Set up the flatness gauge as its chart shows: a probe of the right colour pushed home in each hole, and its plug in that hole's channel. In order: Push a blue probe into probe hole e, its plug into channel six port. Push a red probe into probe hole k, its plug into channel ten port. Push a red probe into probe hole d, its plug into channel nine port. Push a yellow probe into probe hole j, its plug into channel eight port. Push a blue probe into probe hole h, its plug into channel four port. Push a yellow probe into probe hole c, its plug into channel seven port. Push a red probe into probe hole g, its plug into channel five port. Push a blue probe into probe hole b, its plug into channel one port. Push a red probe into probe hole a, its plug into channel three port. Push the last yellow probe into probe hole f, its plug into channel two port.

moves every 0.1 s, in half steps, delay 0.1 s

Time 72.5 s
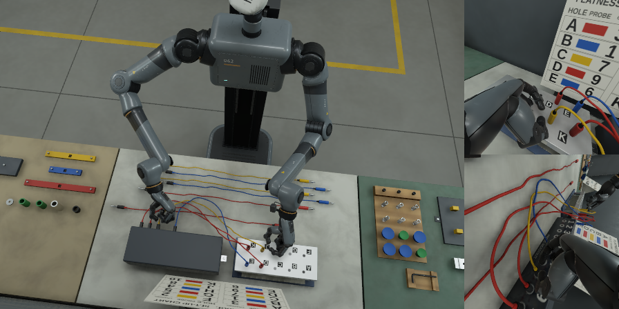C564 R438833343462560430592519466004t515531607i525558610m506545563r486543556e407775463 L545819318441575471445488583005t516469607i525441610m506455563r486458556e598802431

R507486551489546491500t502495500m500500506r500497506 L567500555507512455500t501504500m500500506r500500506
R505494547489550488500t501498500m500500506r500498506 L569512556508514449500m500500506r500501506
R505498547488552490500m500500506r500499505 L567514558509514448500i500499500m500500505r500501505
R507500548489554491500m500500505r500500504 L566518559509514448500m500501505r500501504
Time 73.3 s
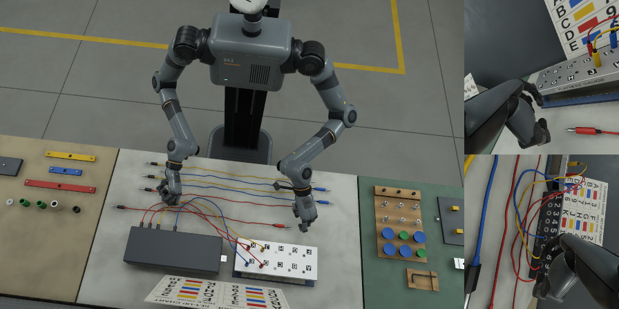C564 R441831366431560460548498413013t517526608i526567609m506544575r487540566e437807489 L576825343503599485463515592013t517474607i526433609m506456574r487459566e621795441

R510506546490552490500 L563522556509514448500e542472524
R510506546490550490500 L562524557509514448500e540472526
R511508544489550491500e552510506 L563524559509512448500e536470527
R511510544489550491500e521502497 L562528557508512449500
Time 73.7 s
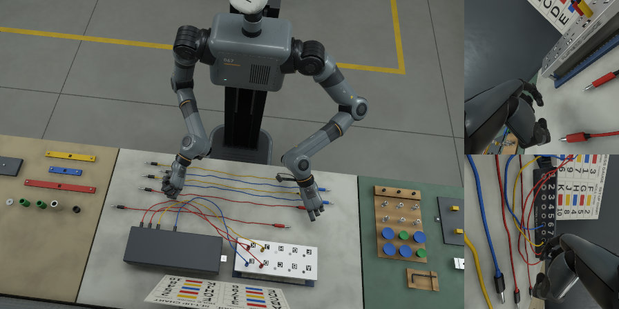C564 R442832376425564483513488402013t517526608i526567609m506544575r487540566e455813494 L591829355539591488480521596013t517474607i526433609m506456575r487459566e631789447

R510514543490548490500e502502487 L557530553507512452500
R509516536492540491500e495502486 L549530544507510458500
R506520527495532494500e496500487 L537530534505508468500
R505520517497520497500e500500492 L523526522505504479500
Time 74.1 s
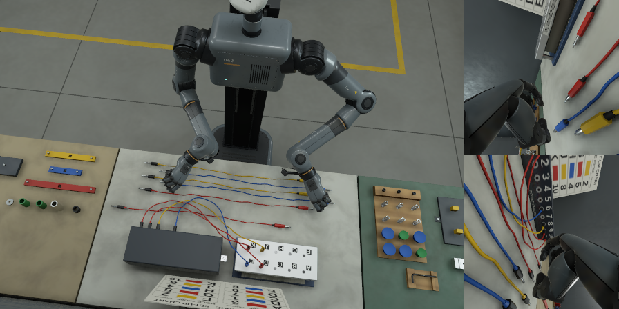C564 R444835385426568501481481404013t517526608i526567609m506544575r487540566e457813493 L603835365566574488495521598013t517474607i526433609m506456575r487459566e637783452

R503518509500510497500 L514522512503502489500
R501510504 L504512504
R500504500500502500500
hold
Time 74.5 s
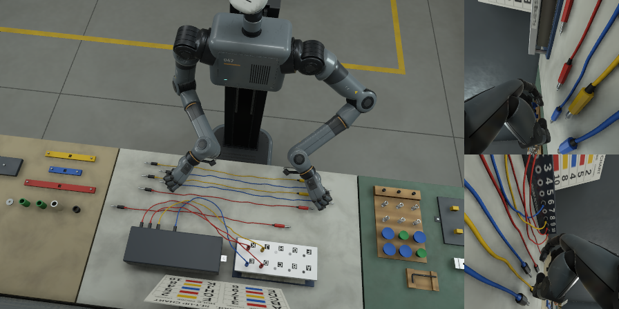C564 R444838388428569506473481406013t517526608i526567609m506544575r487540566e458813492 L606838368571569488498520598013t517474607i526433609m506456575r487459566e638783453

hold
hold
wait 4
R500512500 L497510500
R500524500499498499500 L497522500
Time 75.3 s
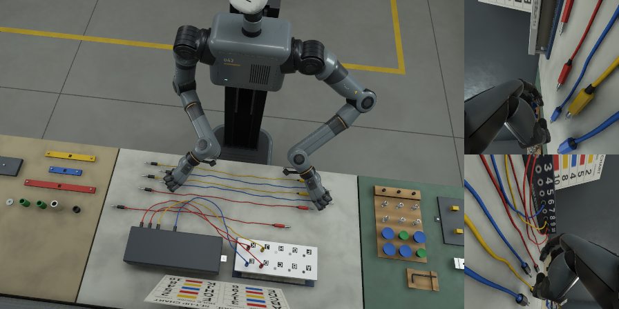C564 R445838387428569506473480406013t517526608i526567609m506544575r487540566e458813492 L606838368571569488498519598013t517474607i526433609m506456575r487459566e638783453

R500532500 L500532500
R499534501 L500534500
R500526500 L500528500
R500518500 L500518500
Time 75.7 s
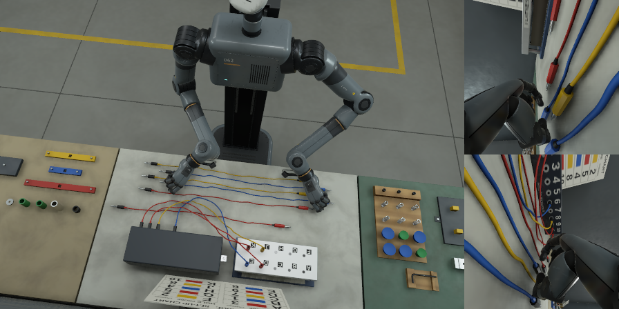C564 R444845387428569506474480406013t517526608i526567609m506544575r487540566e458813492 L606845368571569488498519598013t517474607i526433609m506456575r487459566e636786453

hold
Rt501500500
hold
Rt502499501 Lt501501501
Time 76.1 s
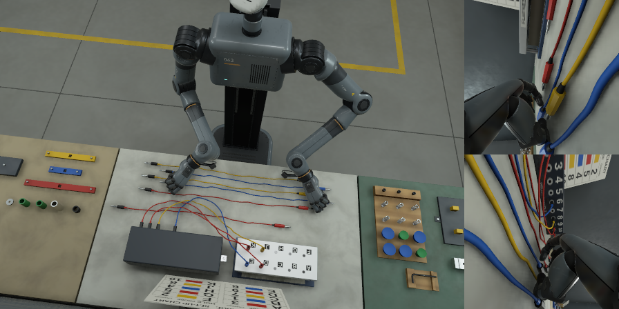C564 R445846387428569505474480406013t516527607i526567609m506544575r487540566e458813492 L606846368571569488498520598013t517474607i526433609m506456575r487459566e635786453

Rt502502501i500497500 Lt501498501i500503500
Rt501504501i499495500 Lt501496500i500505500
Rt501504500 L500502500
Ri499495500 Lt500497500i499505500
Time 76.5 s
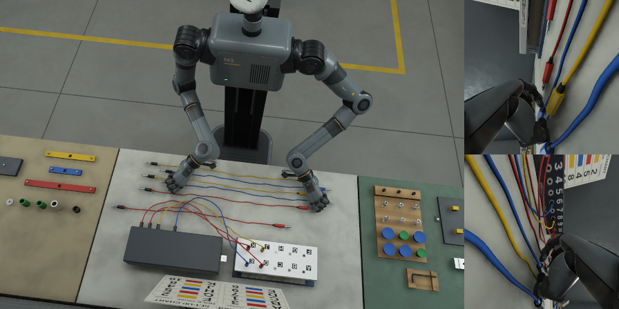C564 R445846387428569505474480406009t516528608i525564609m506544575r487540566e458813492 L606846368571570488498519598009t517471608i525437609m506456575r487459566e635786453

Rt501502500i499495500 Lt500498500i499505500
Rt501502500i499495500
Rt501502500i499495500 L500504500t500498500i499505500
Rt501503500i500495500 Lt500497500i499505500
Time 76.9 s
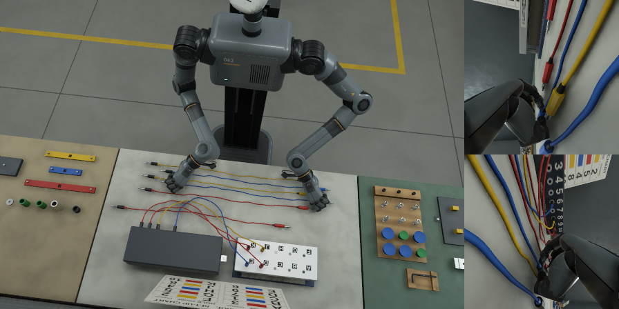C564 R445846387428569505474480406004t516531607i525558609m506544575r487540566e458813492 L606846368571569488498520598004t517469607i525441609m506456575r487459566e635786453

Rt501499500i500499500 Lt500501500i500501500
R500504500t501502499i500497498m500500499 Lt501499499i500502499m500500499
R500506500t502505498i500494497m500500497r500500498 Lt501496498i500504497m500500497r500500497
Rt502507498i500493496r500500497 L500506500t501495497i500505497
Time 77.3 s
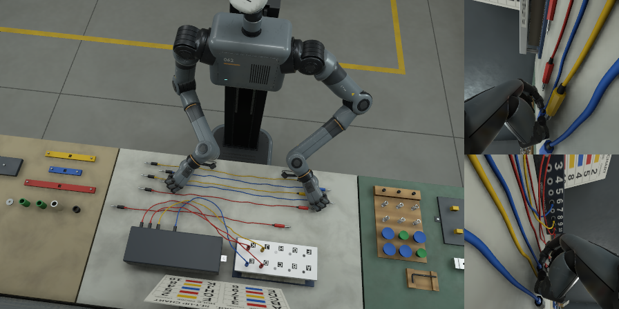C564 R445846387428569505474480406002t516531607i525556609m506544574r487540566e458813492 L606846368571569488498520598003t517469607i525442609m506456574r487459566e635786453

Rm500500497 Lm500500497r500500497
R499506501m500500497r500500497 Lt501494498i500506498m500500497r500500497
Rm500500497r500500497 Lt501495499m500500497r500500497
Rm500500497 Lm500500497
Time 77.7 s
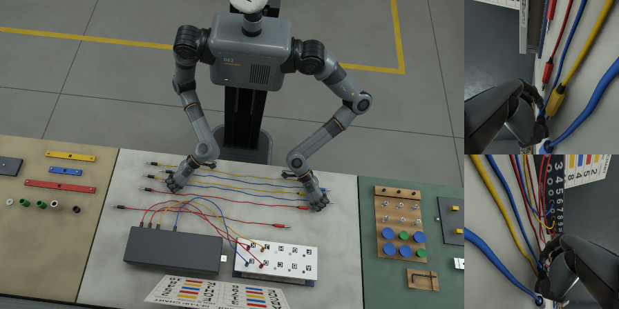C564 R445846387428569505474480406002t516532607i525556609m506544570r487540563e458813492 L606847368571569487498520598002t517468606i525443608m506456570r487459562e635787453

Rm500500497r500500497 Lm500500497r500500497
hold
Rm500500497r500501497 Lm500500497r500499497
hold
Lm500500497
Rt502508498i499492496m500501498r500501499 Lt501494498i499507497m500499498r500499499
R499496499t502509497i499490495 L500496500t501492497i499508496
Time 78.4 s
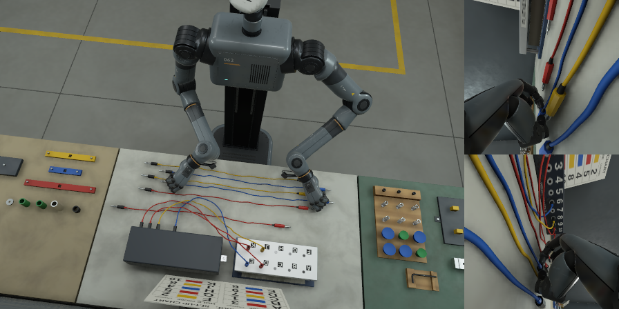C564 R445846387428569505474480406002t516532607i525556609m506544565r487541558e458813492 L606846368571570487498520598002t517468607i525443609m506456565r487458557e635787453

R500484497500498500500r500501499 L496482498500500503500i499509495r500499499
R503466492500490500500i499491495m500500499r500501499 L489458488498498510500i499508496
R510454485501480501500t502506498i499494496 L480442475496494520500t502495499i500506497
R518454475501466501500t502505498i499494497 L463436460496490534500t502496499i500505497
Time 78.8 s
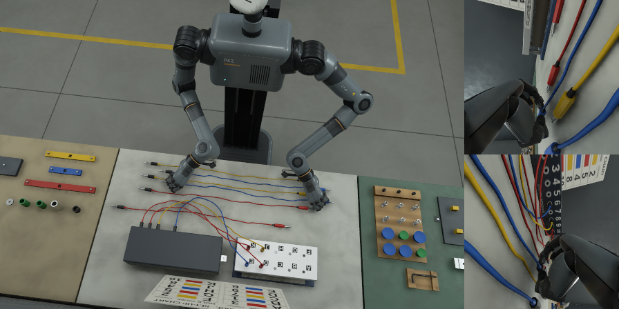C564 R445843386428569503477480405002t516532608i525555610m506545564r487542557e457813493 L605843367568572488497520598002t516467607i525443609m506455564r486457556e636786453

R524462464501454501500 L450438446493488545500
R527474459501448501500t502506498i499494496 L443446436492488551500r500500501e479514468
R528484457501448499500t502507497i499493495 L442454434492488553500e473516465
R530490456501446499500t502508497i499492495 L443460436491486555500t501495498i499506496e467522468
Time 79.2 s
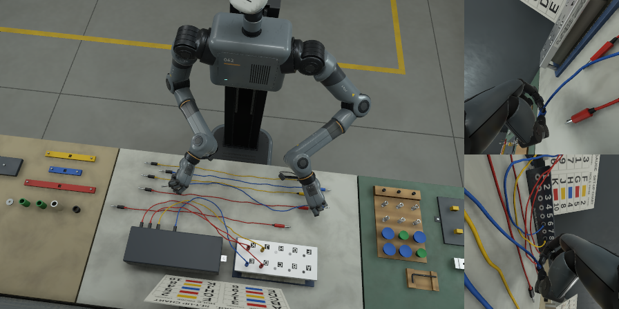C564 R450835379429568482507482402002t516532608i525555610m506545563r486543556e449811493 L594831356545589489482521596002t517468607i525443609m506455564r486457556e633787449

R531492457500446500500t502509496i499491494 L444464437491486555500t501494498i499507496e463524469
R531494457501446501500t502510496i499490494 L444466437491486555500t501493498i499508496r500500499
R530496459503446500500 L441466437491486552500t502492497i500509495
R528498457501446499500 L440468435491486552500t502491496
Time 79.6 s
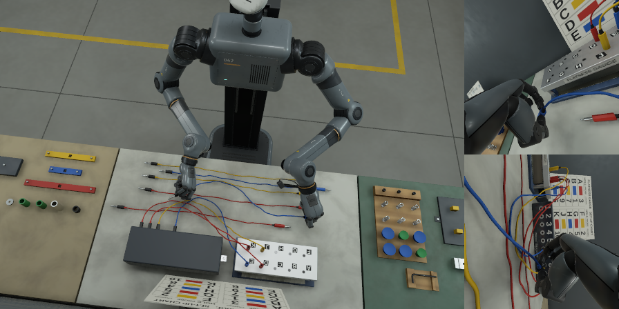C564 R457833368441568458544483412002t516532608i525555610m506545563r486543556e437807490 L580823342507599487465515592002t517467607i525443609m506455564r486457557e625792442

R530498456501446499500 L443470436490488553500i499509494
R530500456503446500500 L444472437491488555500t502491497
R531502454503444500500 L443474438491486555500
R530506453504446499500 L441478437491486552500e451512474
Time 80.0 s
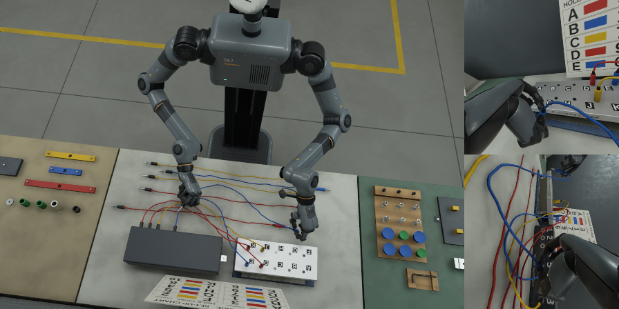C564 R464832359461569439575485435002t515532608i525555610m506545563r486543556e423798480 L566816328470593480452503588002t516467607i525444609m506455564r486457556e614797435

R526512451504448499500 L444486440491486549500e453510476
R520520451503456497500 L454500450493488542500
R513524455501468499500 L466510463495492532500
R505522468501482499500 L481516479495496518500
